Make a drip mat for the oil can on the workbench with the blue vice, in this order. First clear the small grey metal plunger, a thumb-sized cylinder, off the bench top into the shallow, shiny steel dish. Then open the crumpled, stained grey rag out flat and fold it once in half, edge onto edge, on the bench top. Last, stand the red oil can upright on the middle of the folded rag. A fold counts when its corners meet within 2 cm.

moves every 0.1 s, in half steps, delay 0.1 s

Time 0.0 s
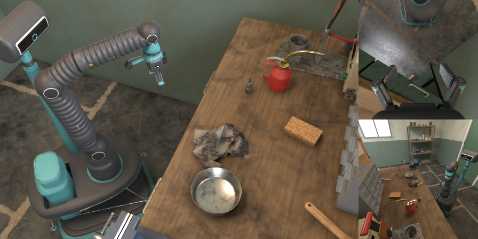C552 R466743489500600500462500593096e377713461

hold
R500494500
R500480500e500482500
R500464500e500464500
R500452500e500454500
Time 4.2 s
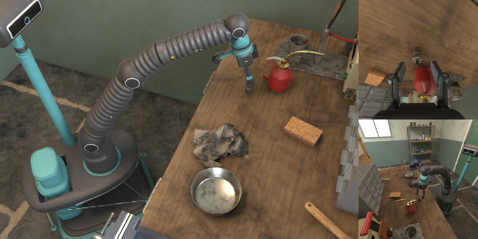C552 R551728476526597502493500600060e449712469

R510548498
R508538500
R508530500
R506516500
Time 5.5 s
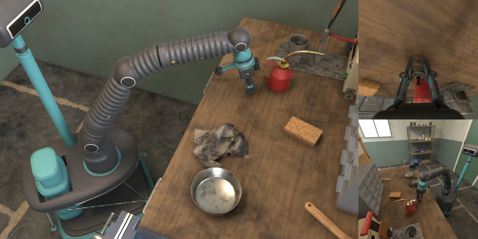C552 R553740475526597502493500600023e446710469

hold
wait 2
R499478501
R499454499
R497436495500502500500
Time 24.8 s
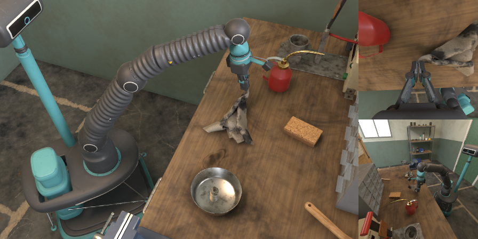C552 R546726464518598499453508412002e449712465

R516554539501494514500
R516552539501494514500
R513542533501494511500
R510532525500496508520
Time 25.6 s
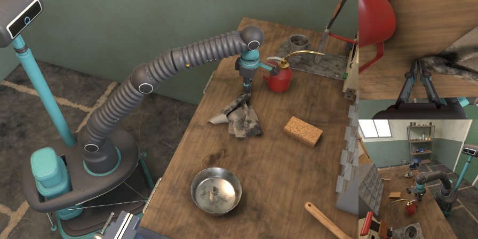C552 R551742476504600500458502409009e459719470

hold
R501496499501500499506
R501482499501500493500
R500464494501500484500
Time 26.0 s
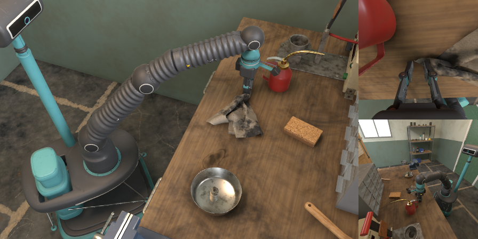C552 R551741475505600500458502409028e460720470

R497444489500500479500
R492434482500500476500
R484430473500500479500
R475428462499500483500
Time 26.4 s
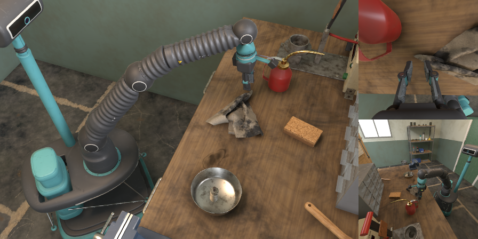C552 R551731473518598501459508409028e453715469

R474434457498500487500
R474442460498500490500
R480456468498500493500
R486470479498500496500
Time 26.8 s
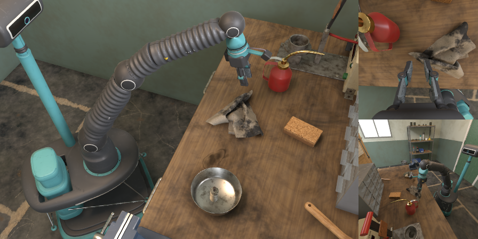C552 R546717465528596500460512409028e446710465

R494486489
hold
hold
hold
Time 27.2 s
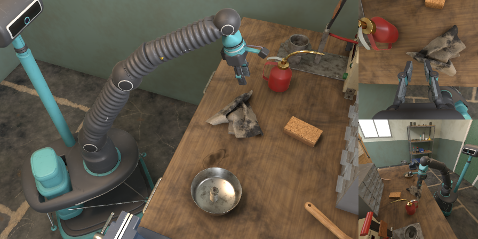C552 R544713462530595499460512409028e445709464

R492506482502508504497
R484514461505518510500
R475524435508530515500
R469530418510536519500
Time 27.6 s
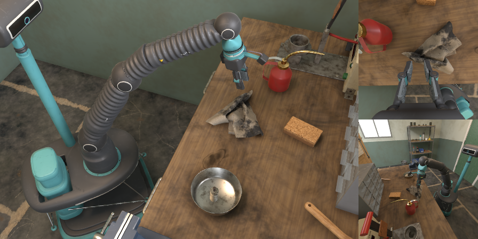C552 R542715457526597499452512413028e445709463

R464534408510542522500
R462534407507542522500
R467532411504542522500
R469528418503538521500
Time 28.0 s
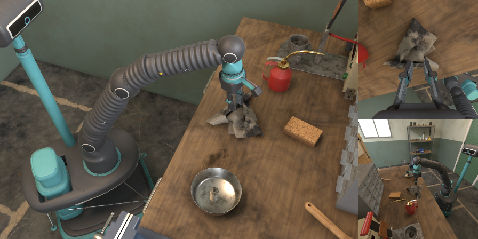C552 R534722438511599500427508432025e444710456

R477522439501528517500
R482514460499518510500
R492506482499510504500
R497502495
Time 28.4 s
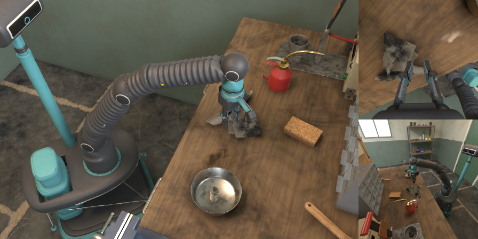C552 R529727426501600500415501447025e446712450

hold
hold
hold
R520500499497492492507
R544500496495482482500
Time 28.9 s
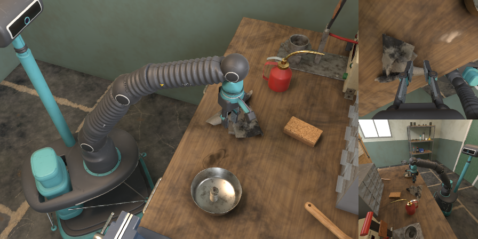C552 R530727426501600500415501447025e446712450

R566502495490472472500
R583502494485466465500
R589502494481466461500
R583502494482468463500
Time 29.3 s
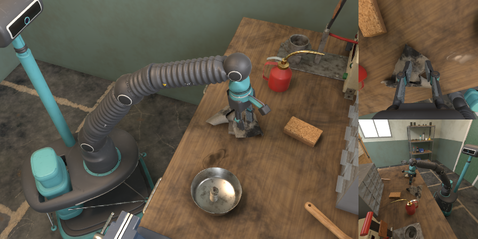C552 R545727425522597494429512430032e448712451

R562498497486476471500
R542498495489484479500
R521498497494492489500
hold
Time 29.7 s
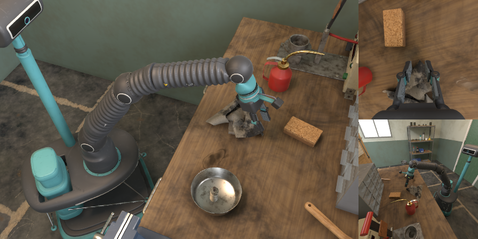C552 R556727424540591490443516419032e447712452

hold
hold
hold
R497516503502498507506
R496532504504498517500
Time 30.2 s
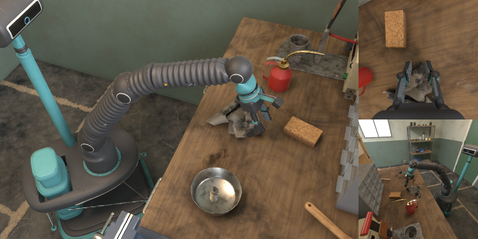C552 R556727424541591490444516419032e447712452

R495546506506498524500
R495548506506498524500
R496542504504498520500
R497536503504498517500
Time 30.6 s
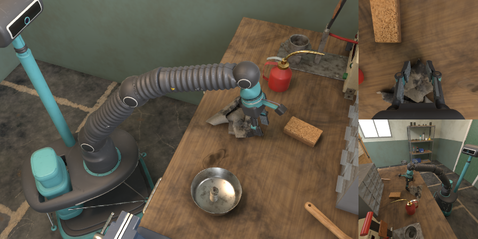C552 R555735425528596493443511418038e453716451

R497528500504500514500
R497524500503500511500
R499514501
hold
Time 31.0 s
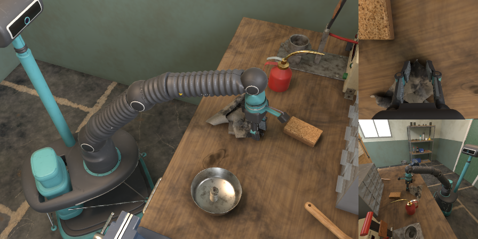C552 R555742425518598496443507418038e457720449

R500500500
R500500500500500500490
R500500500500500500490
R500500500500500500490
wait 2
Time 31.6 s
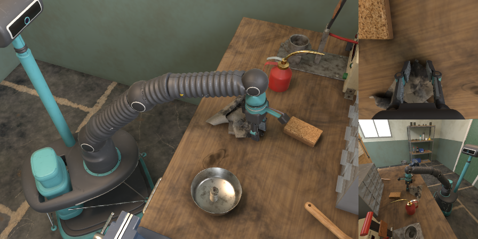C552 R555742425517598496443507418038e458720449

R501500499500500500492
hold
hold
hold
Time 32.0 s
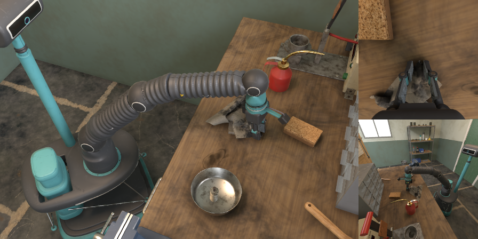C552 R555742425517598496443507418025e458720449

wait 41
R500500500500500500490
R500500500500500500490
R500500500500500500490
hold
R500500500500500500490
hold
hold
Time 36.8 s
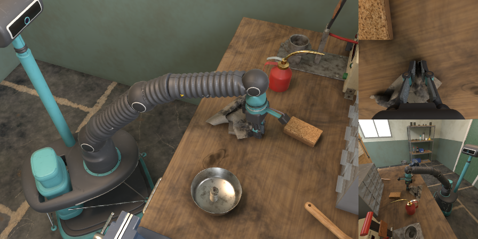C552 R555742425517598496443507418012e458720449

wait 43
R500500500500500500494
R500500500500500500494
R500500500500500500494
hold
hold
hold
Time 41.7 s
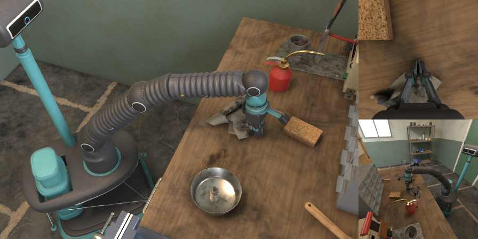C552 R555742425517598496443507418003e458720449

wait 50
R503482500498500493500
R503460500495500485500
R503438497493500475500
R504430496491500471500
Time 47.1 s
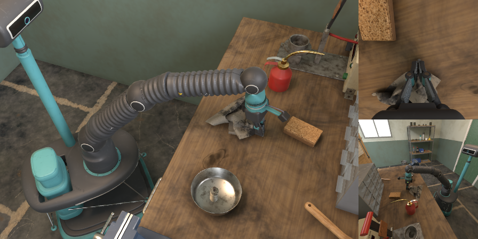C552 R556738425522597495443508418003e456719450

R507424493491500468500
R511422494491500465500
R514422491491500462500
R514426491491500462500
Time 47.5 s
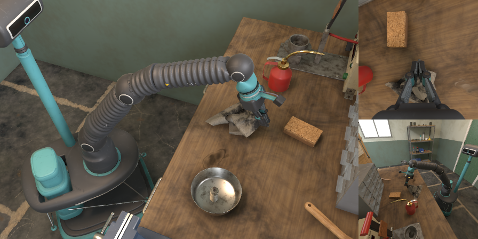C552 R557723424543590489446516417003e447712452

R511442491493500469500
R508460494495500479500
R505480497
hold
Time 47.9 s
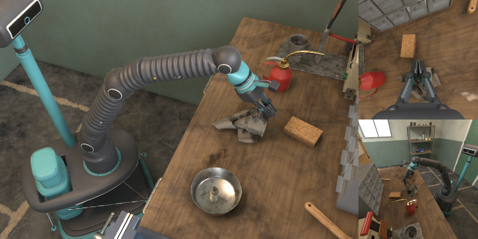C552 R559711422561578484450522416003e440708453

hold
hold
hold
R510514492
R520532483499502499500
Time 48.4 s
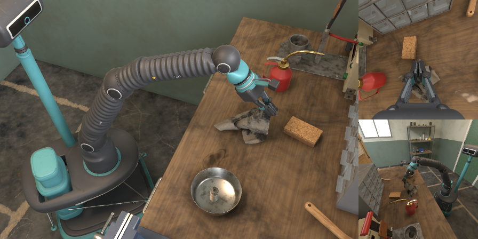C552 R560710422562577484450523416003e440707453

R534550474
R540556471497500500500
R541564470499500501500
R535562473500500503500
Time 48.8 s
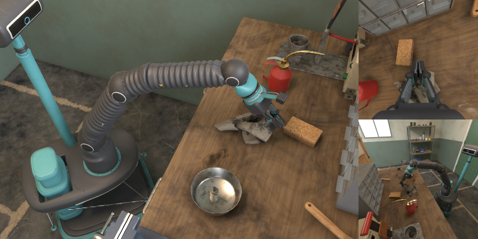C552 R567721416562577483450521416003e443710451

R529556477499500504500
R523554480500500506500
R520552483502502507500
R518550483502502507500
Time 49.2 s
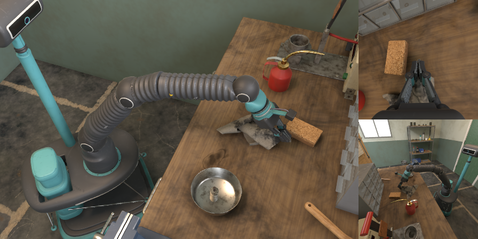C552 R573733412559579483449520417003e449714449

R515544486499500507500
R509532490500500506521
R507518495
R504504498
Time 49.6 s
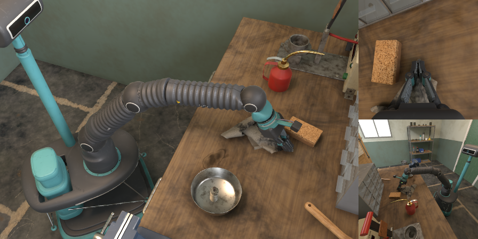C552 R576741409555582483447518417003e454718447

R503500500
R501502499
R503502497
R503498497
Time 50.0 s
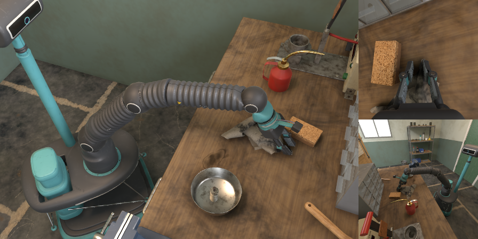C552 R576741409555582483447518417024e455718446

R496480502
R485458505501500501506
R466440507503502503500
R448440507505506507500
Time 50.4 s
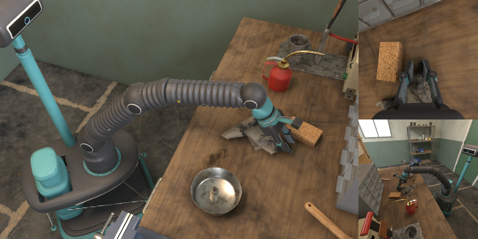C552 R574735409554582483447518417024e455719446

R422446506508510512500
R404458502511514518500
R398464500512516519500
R406470499512516519500
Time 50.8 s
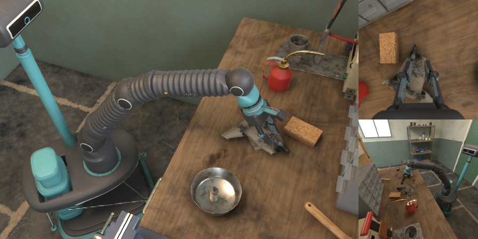C552 R557725410546588485439518423030e448714447

R428476500509512514500
R450486501506508511500
R473494500
hold
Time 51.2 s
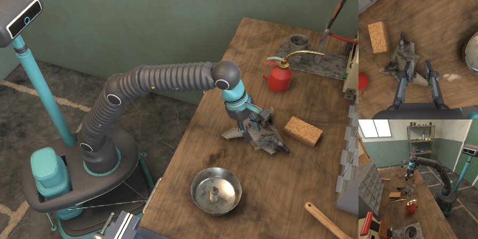C552 R544721410537592487432517429030e441709448

hold
hold
R501502501506516500496
R503506500514536496500
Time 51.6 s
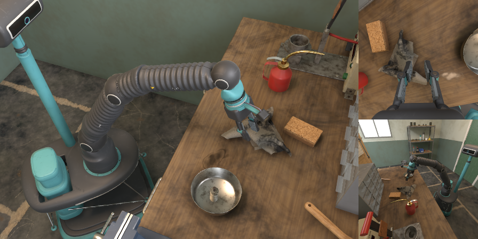C552 R543721410536592487431517430030e441709448

R504510501524558494500
R506512503529574494500
R507514504534586493500
R506516503535592491500
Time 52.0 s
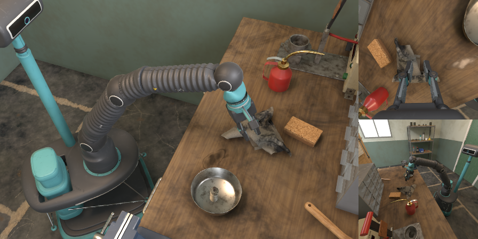C552 R545723411534593488409529471026e443710447

R506514503535596491500
R507516504535596494500
R507516504535596494500
R506516503534596493500
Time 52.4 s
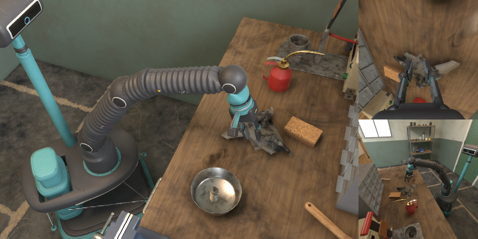C552 R546726411531594489416533543026e445711447

R506512503529588494500
R506512503524574494500
R504508501517552496500
R501504501510532498500
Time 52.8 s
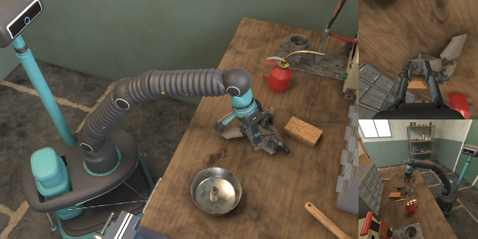C552 R547729412529595490457523587026e447713447

R500502500506514500500
hold
R500498500500500500500
hold
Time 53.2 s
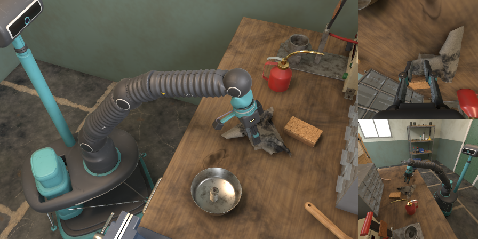C552 R547729412529595490466520592026e447713446

hold
hold
R503520500505506507500
R507540498508512512500
R508550497508512512500
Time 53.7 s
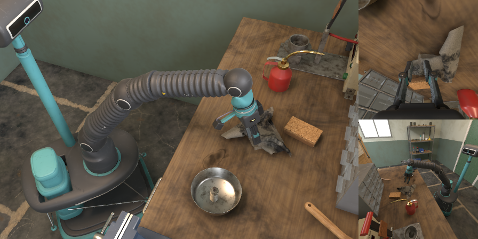C552 R547730412527596491467518593026e449714446

R504542498506508511500
R500536500505506510500
R501532501503502508491
R499516504
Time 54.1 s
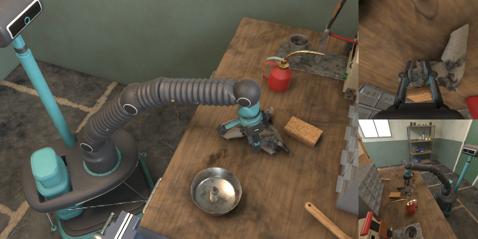C552 R549740411518598494472511595026e453717444

R499508507500500500484
R496500510
R496500510500500500477
R498498509
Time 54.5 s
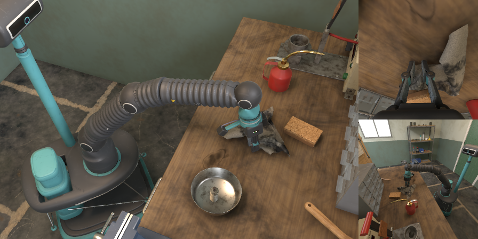C552 R548742413517598494472510596010e452717445

R498498509
R497500506
hold
hold
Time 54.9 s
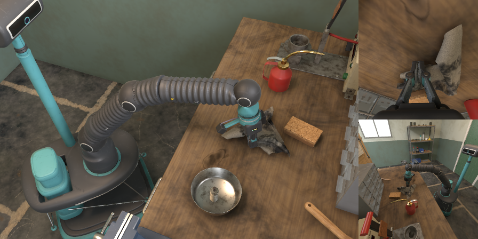C552 R548742414517598494472510596002e451716446

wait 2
R499476504498508493500
R496452510499514486500
R494428516500520479500
R494422516501526474500
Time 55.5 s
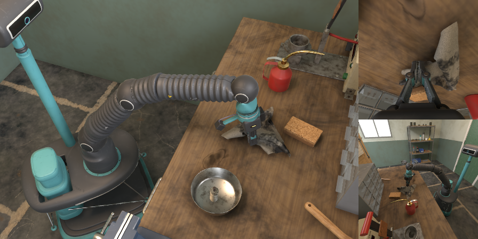C552 R547737415521598493478512597002e449714447

R490412520504534471500
R488408522508540470500
R489406525512544468500
R486410525515544468500
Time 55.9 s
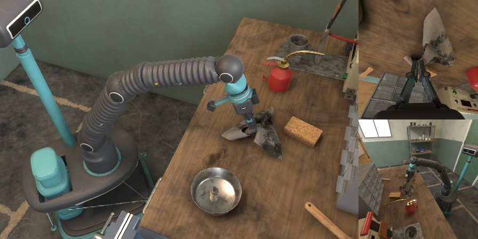C552 R546720419537592489503511599002e441708451

R487428521513534474500
R492452512510522482500
R497478506507512490500
R499492501
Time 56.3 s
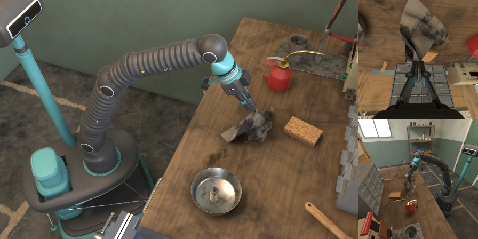C552 R543704423551585486529499596002e434705454

hold
hold
hold
hold
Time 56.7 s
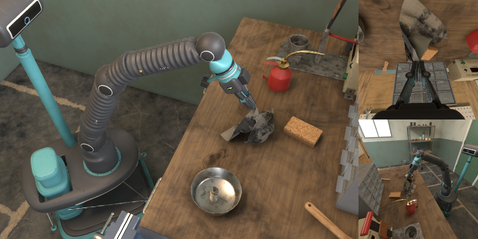C552 R543703424552584486531497595002e433704454

hold
hold
hold
hold
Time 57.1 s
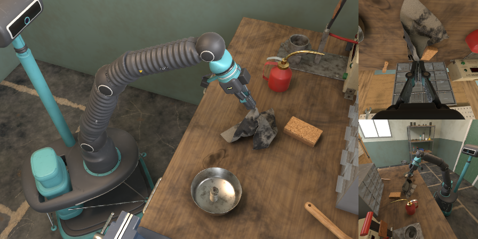C552 R543703423552584486531497595001e433704454

hold
hold
hold
hold
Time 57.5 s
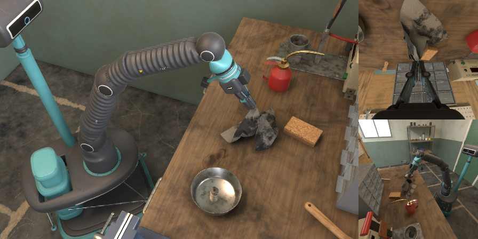C552 R543703423552584486531497595002e433704454

hold
hold
hold
hold
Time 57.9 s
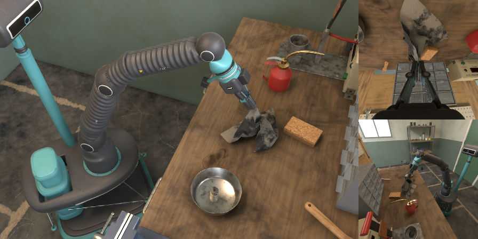C552 R543703424552584486531497595001e433704454

hold
hold
hold
hold
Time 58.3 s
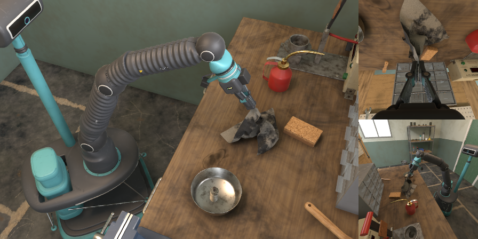C552 R543703424552584486531497595002e433704454

hold
hold
hold
hold
